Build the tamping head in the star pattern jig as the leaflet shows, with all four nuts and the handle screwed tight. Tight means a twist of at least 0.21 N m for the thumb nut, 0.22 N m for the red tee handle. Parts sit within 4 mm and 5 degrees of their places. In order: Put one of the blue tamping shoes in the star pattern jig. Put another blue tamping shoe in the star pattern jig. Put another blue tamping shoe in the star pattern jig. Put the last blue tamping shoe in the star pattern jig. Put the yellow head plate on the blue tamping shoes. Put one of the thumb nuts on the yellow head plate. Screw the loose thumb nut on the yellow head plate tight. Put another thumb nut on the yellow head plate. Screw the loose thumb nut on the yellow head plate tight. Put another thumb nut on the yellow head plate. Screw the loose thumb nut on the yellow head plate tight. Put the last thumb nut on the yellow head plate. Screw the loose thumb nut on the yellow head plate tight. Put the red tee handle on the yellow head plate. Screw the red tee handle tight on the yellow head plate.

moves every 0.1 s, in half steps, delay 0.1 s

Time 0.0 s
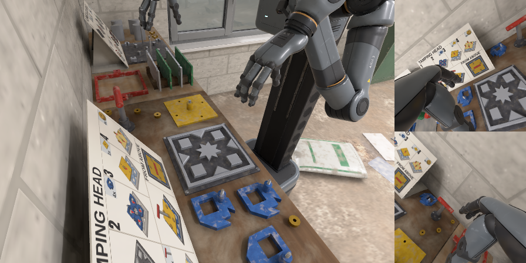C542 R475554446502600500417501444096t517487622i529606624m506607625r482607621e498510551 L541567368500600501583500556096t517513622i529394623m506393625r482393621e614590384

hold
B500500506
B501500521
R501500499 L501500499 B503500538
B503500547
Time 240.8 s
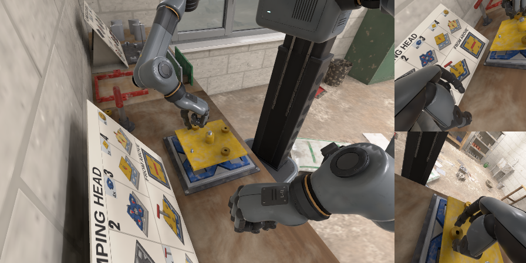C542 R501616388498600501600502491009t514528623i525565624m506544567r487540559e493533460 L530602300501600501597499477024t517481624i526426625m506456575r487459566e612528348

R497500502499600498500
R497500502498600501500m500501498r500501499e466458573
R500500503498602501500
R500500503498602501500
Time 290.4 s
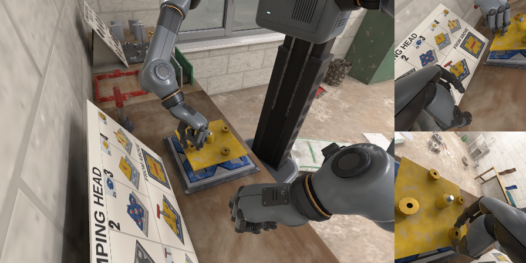C542 R499615363492596475596501471011t516526623i525562625m506545564r486543556e496530455 L531602300501600501597499477024t517481624i526426625m506456575r487459566e612528348

R500498500
hold
hold
hold
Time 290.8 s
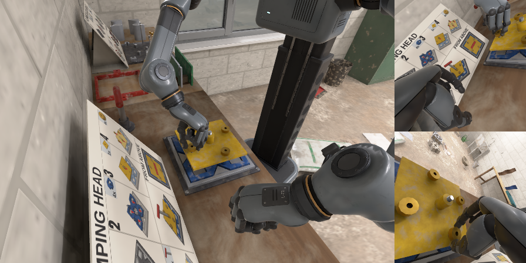C542 R499615363492597475596501471011t516526623i525562625m506545564r486543556e496530455 L531602300501600501597499477024t517481624i526426625m506456575r487459566e612528348

hold
hold
R502502499500510500500t504518495i499483494
R500504497500522500500t504519495
R500502497498542501500i498482493
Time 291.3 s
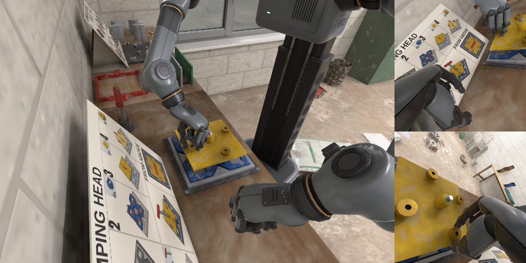C542 R499615363491597476594500466011t516526623i525562625m506545564r486543556e495530456 L531602300501600501597499477024t517481624i526426625m506456575r487459566e612528348

R500502497500562503500
R499504496500578500500
R499504496500588500500
R500502497500592500500
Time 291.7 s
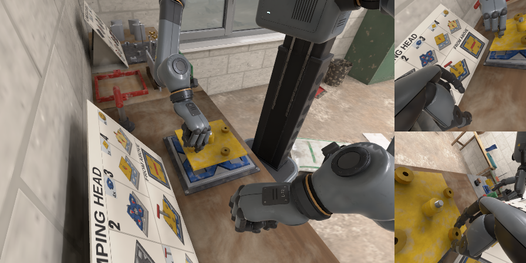C542 R499615363480597484566501424011t516526623i525561625m506545564r486543556e490523461 L531602300501600501597499477024t517481624i526426625m506456575r487459566e612528348

R502504496500592500500
R500504497500594500500
R499502498501594502500i499485494e609428412
R496502498501588502500
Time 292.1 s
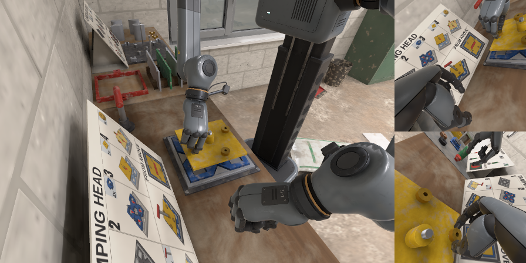C542 R499615363475597500501500400011t514525623i525560624m506545564r486543556e500505450 L531602300501600501597499477024t517481624i526426625m506456575r487459566e612528348

R496500498500584503500e592482442
R496500498501584504500t508520495e545516470
R497502500501588502500e497558487
R500502500501592502500e479586499
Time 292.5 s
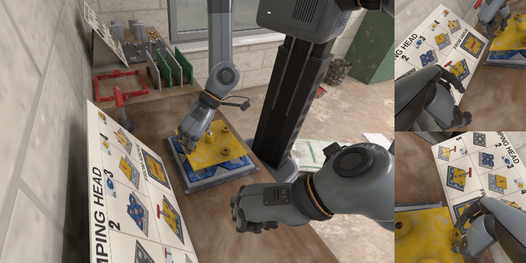C542 R499615363479597515440500420011t515524624i525560624m506545564r486543556e517501438 L531602300501600501597500477024t517481624i526426625m506456575r487459566e612528348

R500500500503594500500e492606496 Le500502500
R498502501502590499500t506522494i499485495
R500502500500582500500e547588478
R503502500501570502500e557588485
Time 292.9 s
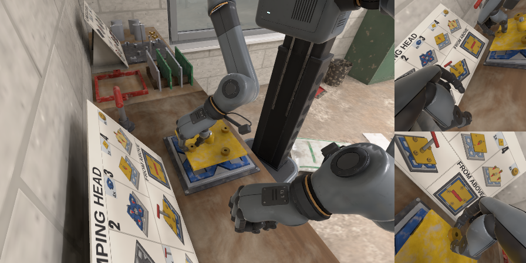C542 R499615363495597526403501477011t516525624i525561625m506545564r486543556e516520437 L531602300501600501597499477024t517481624i526426625m506456575r487459566e612528348

R501502502500542500500
Rt506519495
hold
Rt506517495i499485494
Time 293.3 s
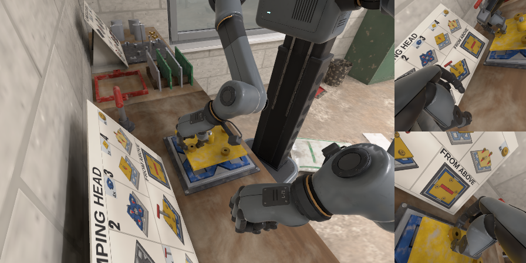C542 R500615363501597526400500503011t516526624i525562625m506545564r486543556e524531435 L531602300501600501597499477024t517481624i526426625m506456575r487459566e612528348

Rt504513497i499489496
R502504499502494499500t501505499i500496499
R503504498500486500500t499500500i500501500e481502508
R503504498493470498500t500499500i500501500e440492530
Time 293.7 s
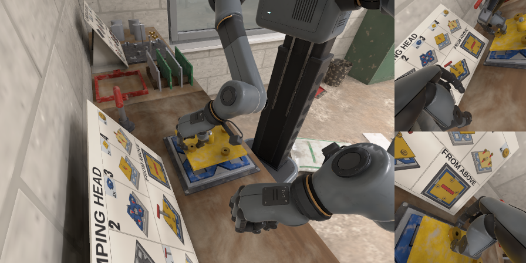C542 R500615363500596527400500499012t516525624i525563625m506545564r486543556e523531435 L531602300501600501597499477024t517481624i526426625m506456575r487459566e612528348

R501504502486452496500t500498500i500501500e409480546
R500500503483444495500t500497500i500501500
R500500503480434491500t500494500i500506500m500500502r500499502
R500500503477422487500t501495500i501507499m500499506r500499505
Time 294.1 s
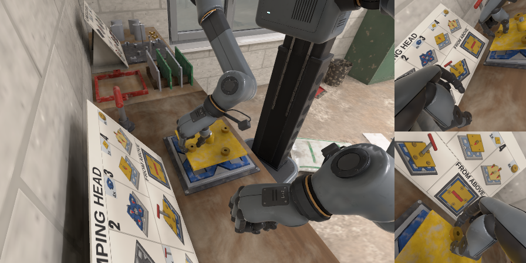C542 R500616363495599516407501463016t516523624i525566626m506545564r486543556e508527443 L531602300501600501597499477024t517481624i526426625m506456575r487459566e612528348

R498500504479418483500t501498500i501505499m500500506r500499505
R495500504485418484500t501502500i500501500m500500506r500499505e442482572
R496500501491416489500t500503500m500500506r500499505
R499500498498416494500r500499504e482474522
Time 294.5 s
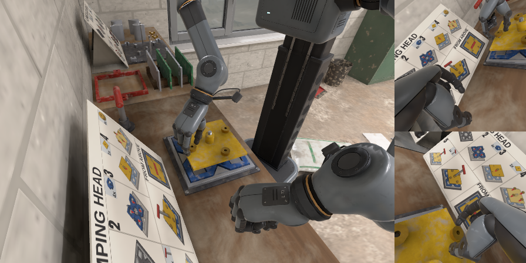C542 R500616364500600501446501416021t517520624i526571625m506544571r487542562e492522458 L531602300501600501597499477024t517481624i526426625m506456575r487459566e612528348

R499500496500418497500r500499503
R499500496499416498500m500500501
R499500496499416498500e553438435
R494494492497418500500e567456424
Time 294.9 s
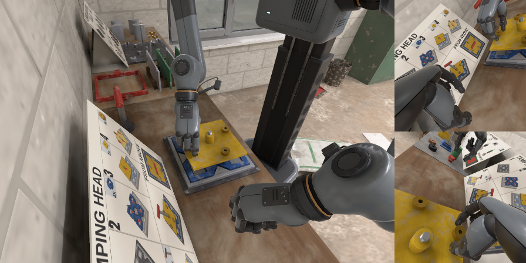C542 R500617364501600501507501400019t517522624i526570625m506544574r487540566e492514459 L531602300501600501597499477024t517481624i526426625m506456575r487459566e612528348

R495492494500418500500e551504445
R499494493499418498500e525552470
R500500500502426499500
R498500501500436500500
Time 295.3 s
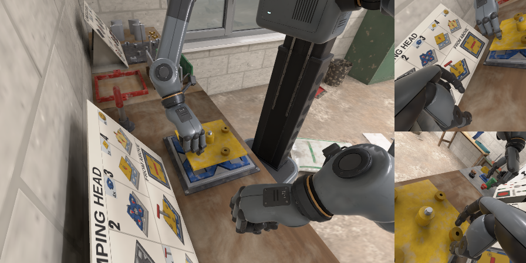C542 R499616363500600501564501423019t517522624i526570625m506544574r487540566e502513447 L531602300501600501597500477024t517481624i526426625m506456575r487459566e612528348

R502498499500448500500
R502498499500472500500
hold
hold
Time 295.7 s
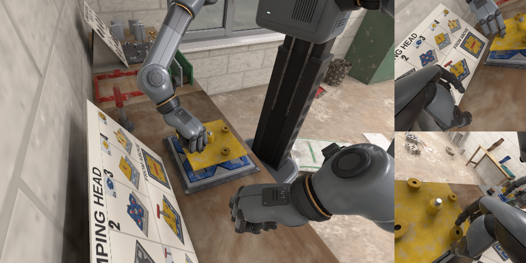C542 R498616363499600501584501446019t517522624i526570625m506544574r487540566e505528445 L531602300501600501597499477024t517481624i526426625m506456575r487459566e612528348

hold
R500500500500506500500t500505500i499494500
R500500500500510500500t500510500e488490507
R498500501500518500500t500505500i499493500e478484517
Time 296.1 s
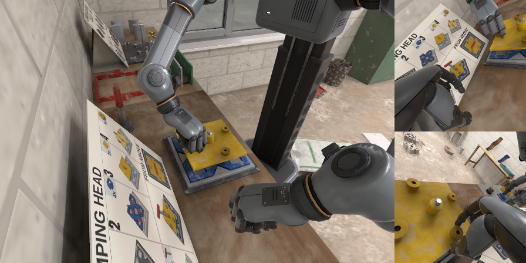C542 R498616363499600501583501444015t517524624i525568625m506544574r487540566e505527445 L531602300501600501597499477024t517481624i526426625m506456575r487459566e612528348

R497502502500534500500t501501499i500497499e467472523
R497502502500564500500t501506498i499491497m500500499r500500499e452454543
R498498501500590500500t502513496i499485494m500500497r500500497
R498494501500602500500t502517495i499481493
